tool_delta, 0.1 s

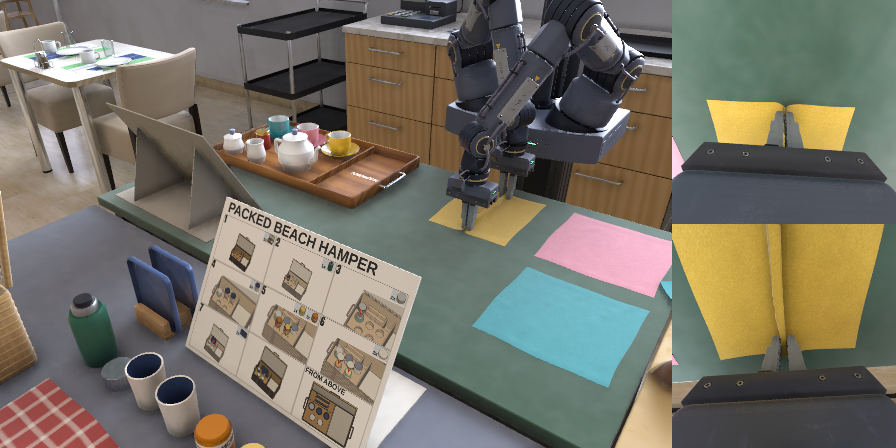R 439 697 1314, 0 100 0, -76 0 65, 10. L 303 698 1157, -1 100 0, -76 0 65, 3. Base. Camera 711, -2 51 86, 100 3 0

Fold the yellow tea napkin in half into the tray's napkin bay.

R500500494500501500496 L500500494500500500497 B500500500
